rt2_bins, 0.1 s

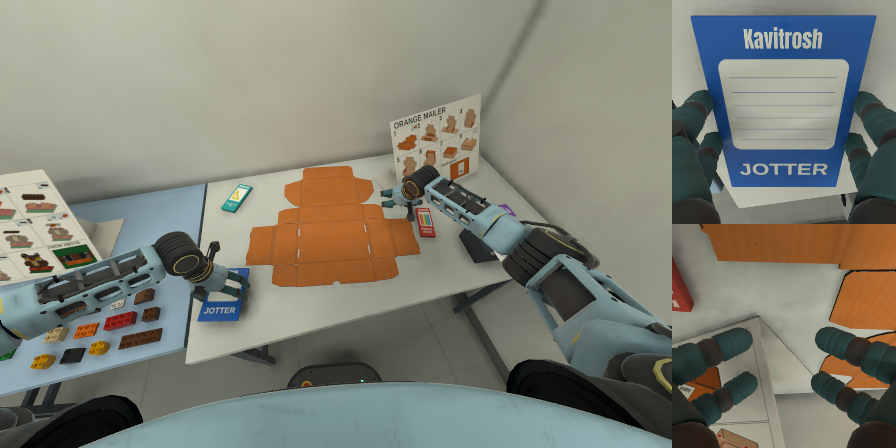R 653 -263 46, 47 0 -88, 0 100 0, 38, tips 19 -27 111, 19 27 112, -19 27 112, -19 -27 112. L 365 290 38, 1 0 -100, -6 -100 0, 99, tips 19 57 132, 19 -58 132, -19 -58 132, -19 58 133. Base. Head -4 54. Camera 127 -4 651, 59 -4 -81, -7 -100 0

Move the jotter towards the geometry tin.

0 128 128 128 128 128 128 167 128 128 128 128 128 128 128 128 128 128 128 128 140 132 129 128 129 130 62 128 128 128 128 128 128 128 128 128 128 128 128 128 128 128 128 128
